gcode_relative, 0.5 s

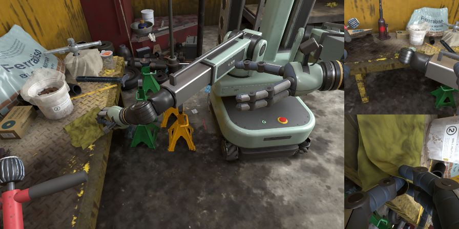R 332 -791 482, -46 -73 -50, -26 -43 87, 0, tips 0 -4 146, 12 4 147, -12 5 148. L 540 -370 759, -27 -95 -18, -96 28 0, 126, tips 0 75 145, 12 -74 147, -12 -74 147. Camera 916 -546 1024, -73 3 -68, 8 100 -4

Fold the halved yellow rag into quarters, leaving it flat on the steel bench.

T1 G91 G1 X-0.9 Y-0.7 Z2.6 A0.0 B0.0 C0.0 S0.8
T1 M100 (thumb) 0.0 -34.1 12.5
T1 M100 (index) 0.0 29.7 8.6
T1 M100 (middle) 0.0 29.2 9.4
